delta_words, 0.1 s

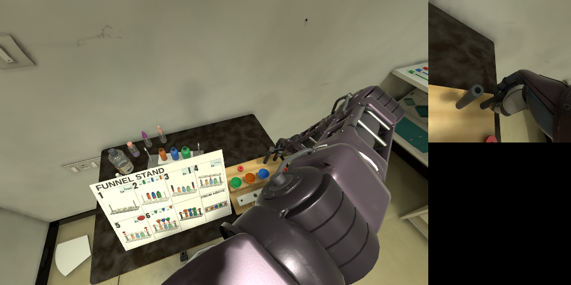R 302 668 453, 0 100 0, 21 0 98, 16, tips 13 25 105, 20 53 105, 5 54 105, -8 34 55, -17 33 50. Base. Head -42 52. Camera 744, 0 79 61, 100 0 0

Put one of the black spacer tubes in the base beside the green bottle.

R right 0 tipaway 0 close 10t500506500i500495500m500495500r500500500l499500499 B500500500 E500500
